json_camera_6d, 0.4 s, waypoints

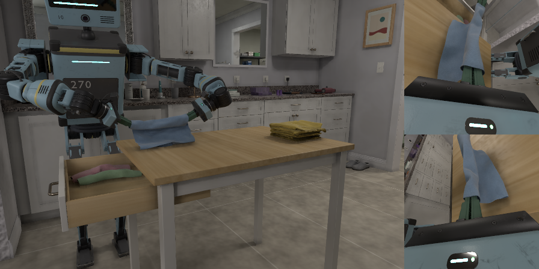R -292 -43 1109, 65 35 67, 43 57 -71, 2. L -84 -63 1211, -86 51 -8, -42 -58 70, 2. Base. Camera 1017, -1 -98 -18
{"right": {"position": [-0.292, -0.043, 1.109], "rotation": [0.629, -0.746, -0.218, 0.425, 0.565, -0.707], "gripper": 0.002}, "left": {"position": [-0.084, -0.063, 1.211], "rotation": [-0.311, -0.631, -0.711, -0.415, -0.583, 0.698], "gripper": 0.002}, "base": [0.000, 0.000, 0.000]}

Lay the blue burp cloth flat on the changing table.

{"right": {"position": [-0.308, -0.014, 1.146], "rotation": [0.630, -0.745, -0.217, 0.426, 0.566, -0.706], "gripper": 0.000}, "left": {"position": [-0.099, -0.035, 1.249], "rotation": [-0.310, -0.631, -0.711, -0.415, -0.583, 0.699], "gripper": 0.004}, "base": [0.000, 0.000, 0.000]}
